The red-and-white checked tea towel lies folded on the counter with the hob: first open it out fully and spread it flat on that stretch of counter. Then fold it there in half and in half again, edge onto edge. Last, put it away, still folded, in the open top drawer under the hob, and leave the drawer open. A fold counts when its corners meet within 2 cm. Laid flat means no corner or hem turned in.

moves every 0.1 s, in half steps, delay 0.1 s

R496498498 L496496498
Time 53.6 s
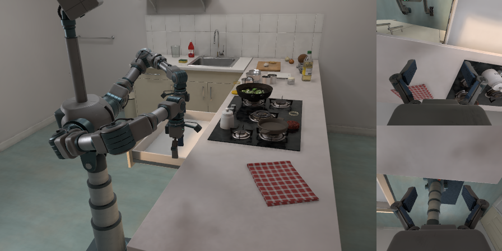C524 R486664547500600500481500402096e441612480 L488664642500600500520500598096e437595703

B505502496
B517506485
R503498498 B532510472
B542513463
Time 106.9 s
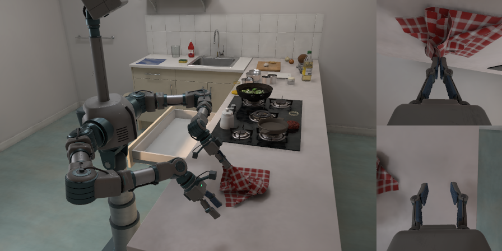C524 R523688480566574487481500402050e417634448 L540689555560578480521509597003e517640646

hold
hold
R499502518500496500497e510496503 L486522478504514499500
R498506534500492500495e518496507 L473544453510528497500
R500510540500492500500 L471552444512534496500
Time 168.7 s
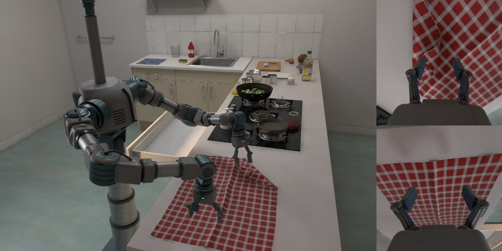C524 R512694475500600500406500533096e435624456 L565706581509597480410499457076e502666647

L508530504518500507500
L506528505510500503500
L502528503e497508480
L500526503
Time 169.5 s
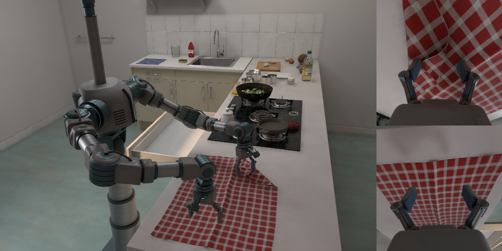C524 R512694475500600501406500533096e434624456 L567716581507599486410500457080e502667641

hold
hold
L494496499500500500491
L490492497500500500482
L488492497
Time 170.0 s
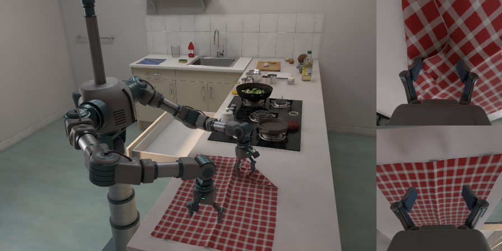C524 R512694475500600501406500533096e434624456 L566716580507599486410500457065e502667641

L489492498500500500488
L489494498
L489494498500500500490
L489494498
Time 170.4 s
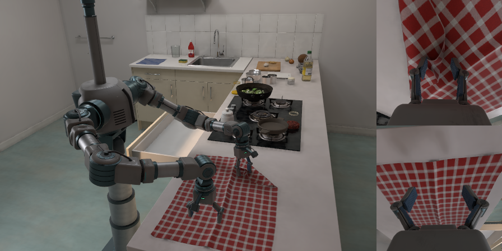C524 R512694475500600501406500533096e434624456 L564715580507599486410500457045e501668642

L488492497500500500490
L488494497
L489496498498500501491
L490496497
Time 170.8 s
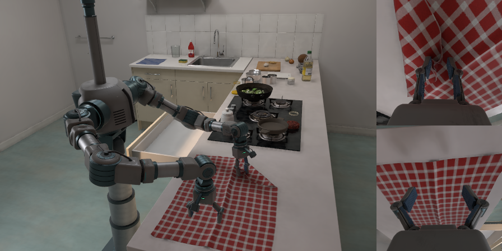C524 R512694475500600501406500533096e434624456 L562714579507599486410500457028e501668643

L492496499
hold
L496498501
hold
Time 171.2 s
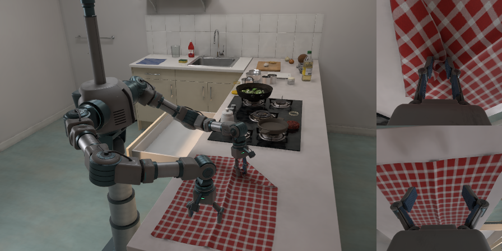C524 R512694475500600501406500533096e434624456 L561714578507599486410500457028e501669643

hold
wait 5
L496492501500500500493
L493488500500500500486
L492488499
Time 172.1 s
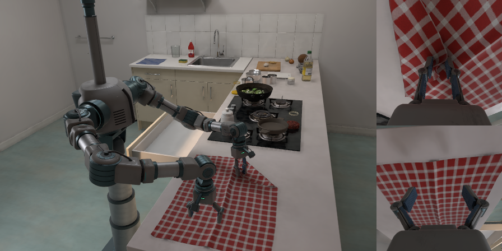C524 R512694475500600501406500533096e434624456 L560713578506599486410500457017e501669643

L492488499
L493492500
hold
hold
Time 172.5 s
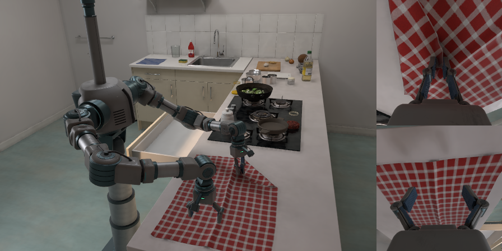C524 R512694475500600501406500533096e434624456 L559712577506599486410500457014e501669643

hold
L494494499499500498504
L490492497499500498508
L489492498
L489494498
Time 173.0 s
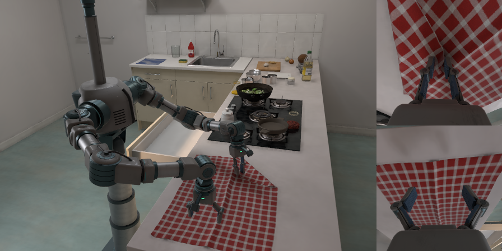C524 R512694475500600501406500533096e434624456 L558711577507599485410500457022e500669644

hold
hold
hold
L495498506500500500503
L490500510
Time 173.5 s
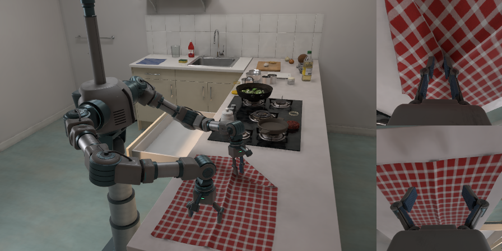C524 R512694475500600501406500533096e434624456 L557712577507599485410500457023e500669644

L488504511500500500497
L490504507500500500488
L491502502
L492498499500500500496
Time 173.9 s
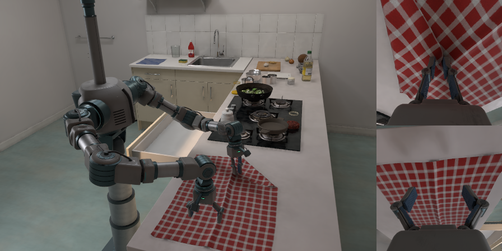C524 R512694475500600501406500533096e434624456 L555713578507599485410500457013e499671646

L492496499
L492496499500500500497
hold
L497496500500500500506
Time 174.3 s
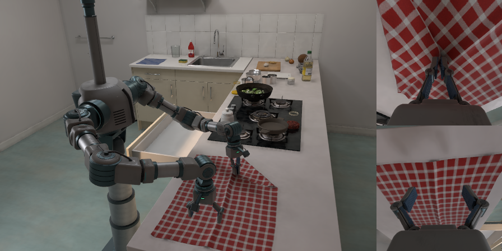C524 R512694475500600501406500533096e434624456 L554713577507599486410500457002e499671646

L498496501
hold
hold
hold
L496498501500500500495
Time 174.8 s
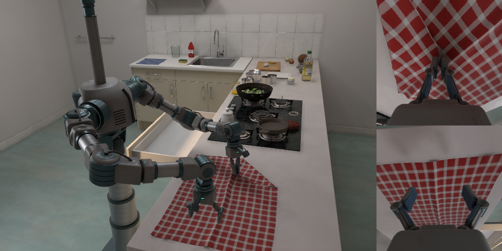C524 R512694475500600501406500533096e434624456 L554712577507599486410500457006e499671645

L492498499
hold
hold
hold
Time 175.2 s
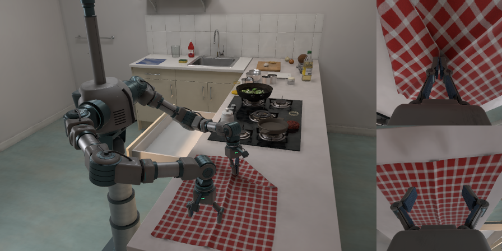C524 R512694475500600501406500533096e434624456 L553713577507599486410500457002e499671645

hold
L510474507
L522450513499500498500
L530442517500500497500
L534448520500500497500e517474490
